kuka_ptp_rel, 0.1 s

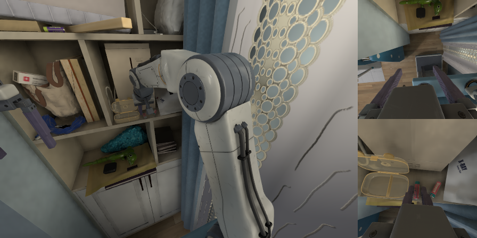R joints -14 16 88 -13 42 21, 824 -82 29, 58 0 -82, 0 -100 1, 19. L joints 5 -5 88 0 97 -5, 572 211 119, 0 0 -100, 0 -100 0, 80. Torso joints 760. Camera 243 -34 324, 79 -32 -52, -37 -93 0

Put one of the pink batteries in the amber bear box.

R: PTP_REL {A1 -0.03, A2 0.16, A3 0.21, A4 -0.12, A5 -0.36, A6 0.17}
